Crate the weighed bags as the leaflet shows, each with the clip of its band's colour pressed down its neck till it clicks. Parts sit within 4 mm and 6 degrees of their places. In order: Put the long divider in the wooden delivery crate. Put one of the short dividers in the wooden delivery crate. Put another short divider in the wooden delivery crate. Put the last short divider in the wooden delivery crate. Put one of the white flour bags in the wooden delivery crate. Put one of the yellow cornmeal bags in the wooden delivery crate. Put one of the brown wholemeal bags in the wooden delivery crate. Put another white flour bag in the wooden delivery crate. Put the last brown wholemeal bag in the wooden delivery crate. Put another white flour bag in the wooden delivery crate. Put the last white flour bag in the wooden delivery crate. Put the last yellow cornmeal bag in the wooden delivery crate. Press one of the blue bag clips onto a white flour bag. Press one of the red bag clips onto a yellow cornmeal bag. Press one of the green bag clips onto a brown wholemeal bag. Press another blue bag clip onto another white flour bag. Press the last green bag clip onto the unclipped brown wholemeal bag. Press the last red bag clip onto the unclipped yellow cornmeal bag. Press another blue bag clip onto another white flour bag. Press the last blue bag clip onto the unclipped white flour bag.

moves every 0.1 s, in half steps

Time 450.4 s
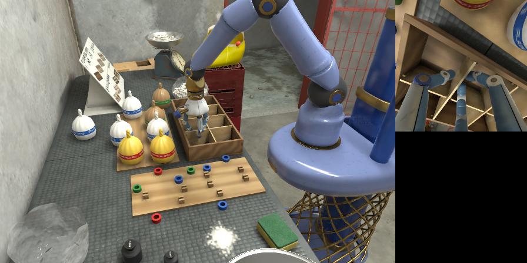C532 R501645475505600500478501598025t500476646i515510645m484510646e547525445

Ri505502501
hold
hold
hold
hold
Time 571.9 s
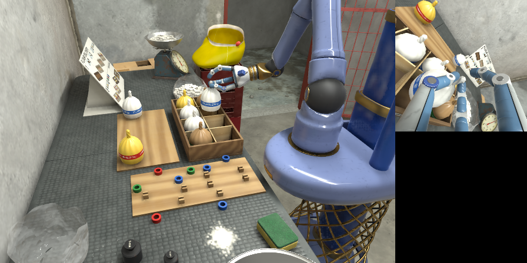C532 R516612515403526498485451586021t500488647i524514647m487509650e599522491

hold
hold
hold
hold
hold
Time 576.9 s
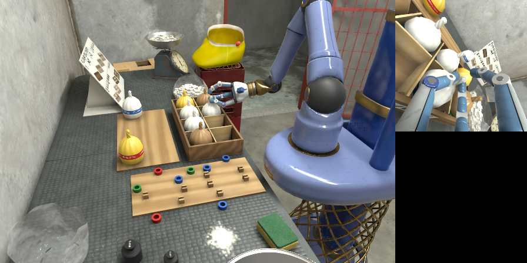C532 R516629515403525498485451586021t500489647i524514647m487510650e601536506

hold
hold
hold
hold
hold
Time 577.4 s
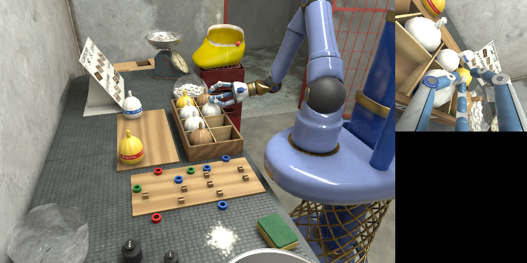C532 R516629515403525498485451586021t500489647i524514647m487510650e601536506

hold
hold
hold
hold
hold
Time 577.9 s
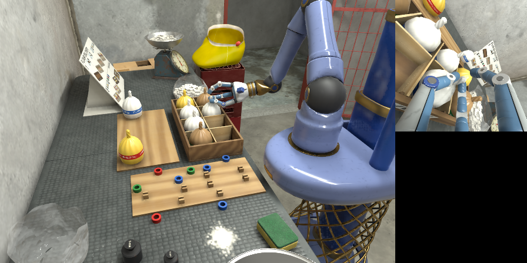C532 R516629515403525498485451586021t500489647i524514647m487510650e601536506

hold
Rt500498500m504496498
R500500500t500499500m501499499
Rm499500500
R502498499t500500499i502501500m498501500
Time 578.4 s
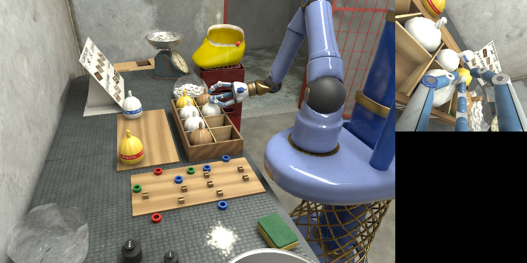C532 R516629515403525498485451586023t500486647i524514647m487510650e601536506

R504496499t500499500m498501500
R508494501t500498500i503502500m498502500
R521484500t500492500i506503500m494503499
R527474501t500486500i510505500m488506498
R507462502497502497500t500488500i507504500m490504497
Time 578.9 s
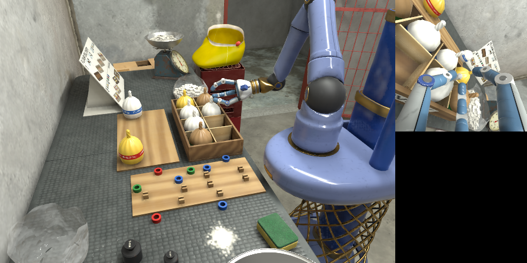C532 R520626515403525498485451586036t500479647i530518647m481513649e603533503

R474456506496504493500i503502500m494502498
R438456510497506487500i499499500m498500499
R412458514496510483500i497498500e453456451
R398464515493514480500i496497500m500499500
R392470515492516478500i496498500
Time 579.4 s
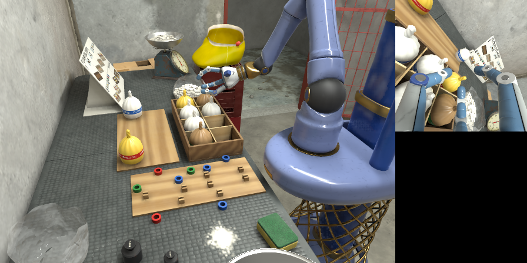C532 R503616518407538503485457589046t500472647i531518647m475515647e593521491

R389478515493518480500i496498500
R388484513495518478500i496498500
R385488513495520478500i496497500
R385488513496520480500
R387490512496522480500
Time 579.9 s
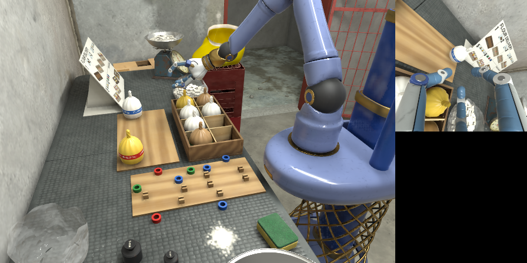C532 R474612522417555514492465593041t500472647i526515647m475514647e578521487

R385492513496522480500i499499500
R384498514497522481500i499500500
R385506516497522481500
R391514511499522483500
R401522510500522484500
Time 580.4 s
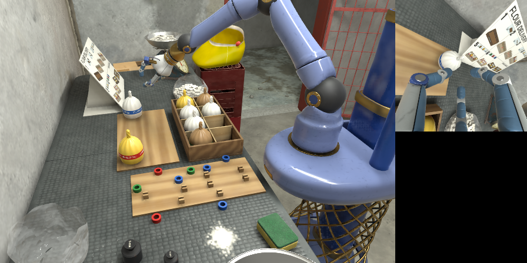C532 R444613526432569526504469595041t500472647i524514647m475514647e556531488

R424532509501516489500
R447542508502512493500
R467540510
R476532509
R489520509
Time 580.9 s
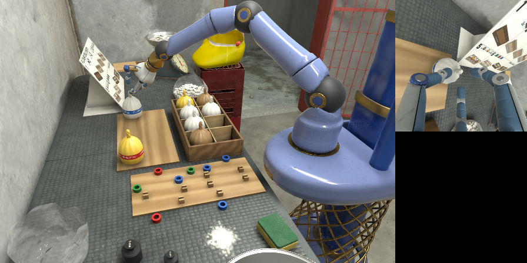C532 R431622529439573531511468594041t500472647i524514647m475514647e540543486

hold
hold
hold
hold
hold
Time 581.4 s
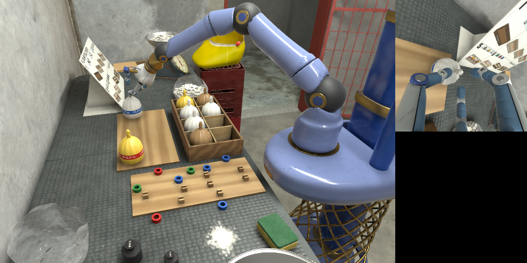C532 R430623529439572532511468594041t500472647i524514647m475514647e540544486

hold
hold
hold
hold
hold
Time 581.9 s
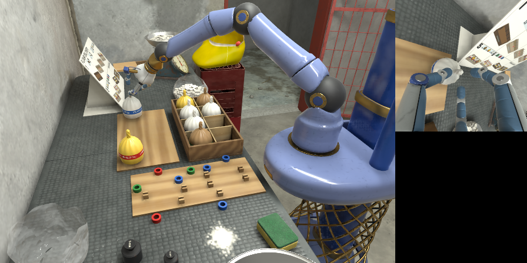C532 R430623529439572532511468594041t500472647i524514647m475514647e540544486

R487514506e491522511
R476528509502500499500e480540514
R476530512e479540510
R482520507
R490512506
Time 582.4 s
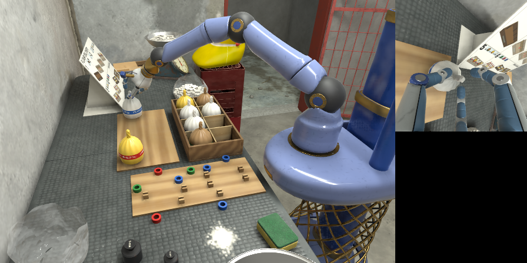C532 R426628531439573532510467594041t500472647i524514647m475514647e536552488

R494508505
R497502503
R498500501
hold
R500500500
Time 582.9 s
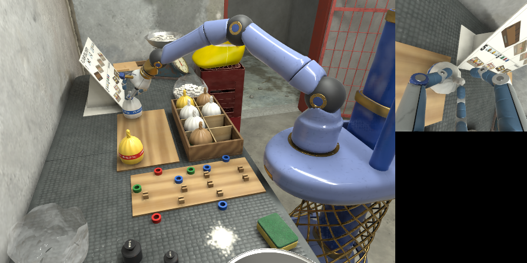C532 R425629532439572532510467594041t500472647i524514647m475514647e535553488

hold
Rt500510501m507496501
hold
Rt500511500m507496500
Rt500506499m507496499
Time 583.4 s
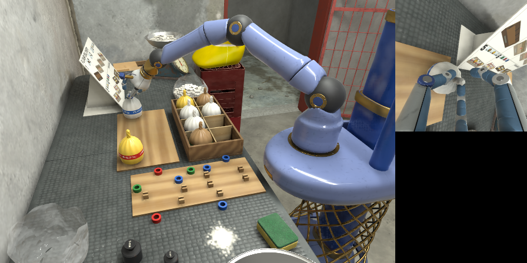C532 R425629532439572532510467594030t500481648i524514647m481511648e535553488

hold
Rm504498499
hold
Rm503499499
Rm504498498
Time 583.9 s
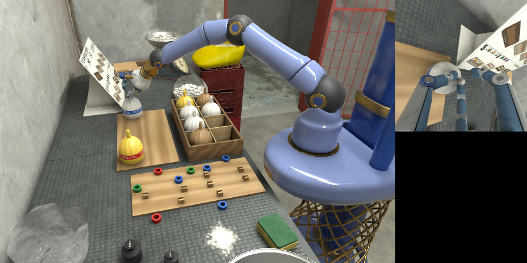C532 R425629532439572532510467594025t500484647i524514647m486508647e535553488

Rm505497498
hold
Rm504497498
Rt500502499
Rm503497498
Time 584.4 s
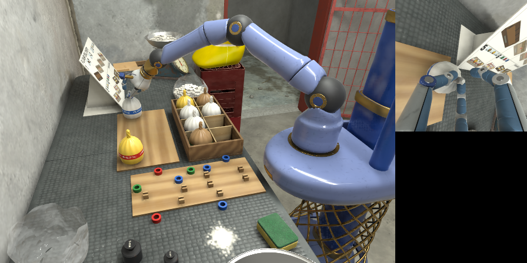C532 R425629532439572532510467594023t500484647i524514647m488508646e535553488

Rt500505498m505495500
Rt500507498
Rt500509498
Rt500510498m505494500
Rt500510497m505493499
